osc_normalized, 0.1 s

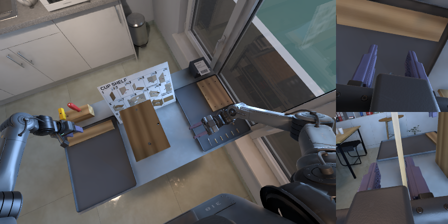R 291 -207 201, 0 100 0, 100 0 0, 43. L 558 384 171, 4 -6 -100, 1 -100 6, 47. Base. Camera 209 -21 965, 30 -13 -94, -40 -92 0

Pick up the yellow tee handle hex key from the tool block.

[0.000, 0.000, 0.000, 0.000, 0.000, 0.000, 0.09, 0.000, 0.000, 0.000, 0.000, 0.000, 0.000, -0.01, 0.024, 0.010, 0.000]
